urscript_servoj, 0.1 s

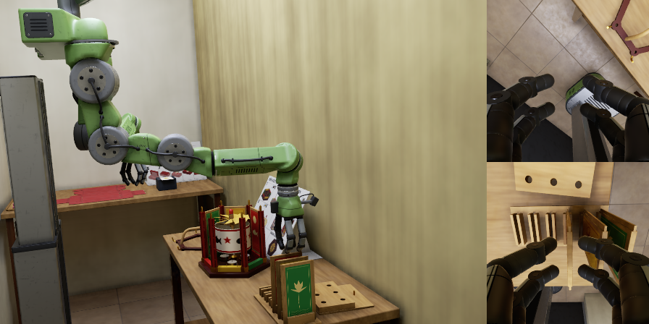R joints 10 8 59 22 146 108 -136, 570 -286 201, 0 0 -100, 1 -100 0, 22, tips 18 -19 147, 18 19 147, -18 19 146, -18 -19 146. L joints 70 -16 77 46 128 138 -168, 223 591 287, -1 0 -100, 71 -71 0, 30, tips 18 23 147, 18 -23 147, -18 -23 147, -18 23 147. Torso joints 847. Base. Camera 54 -1531 642, 30 94 -14, 95 -31 -6
servoj([0.1825, 0.1351, 1.0304, 0.3893, 2.5443, 1.8844, -2.3658]) # right
rq_move(210) # right
set_thumb([0.018, -0.019, 0.147]) # right
set_index([0.018, 0.019, 0.147]) # right
set_middle([-0.018, 0.019, 0.146]) # right
set_ring([-0.018, -0.019, 0.146]) # right
servoj([1.2254, -0.2872, 1.3519, 0.8109, 2.2267, 2.4029, -2.9256]) # left
rq_move(194) # left
set_thumb([0.018, 0.023, 0.147]) # left
set_index([0.018, -0.023, 0.147]) # left
set_middle([-0.018, -0.023, 0.147]) # left
set_ring([-0.018, 0.023, 0.147]) # left
set_torso([0.847])
set_base([0.000, 0.000, 0.0000])

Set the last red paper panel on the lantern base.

servoj([0.1821, 0.1388, 1.0209, 0.3894, 2.5482, 1.8766, -2.3614]) # right
set_thumb([0.018, -0.018, 0.147]) # right
set_index([0.018, 0.019, 0.146]) # right
set_index([0.018, -0.023, 0.146]) # left
set_middle([-0.018, -0.023, 0.146]) # left
set_ring([-0.018, 0.023, 0.146]) # left
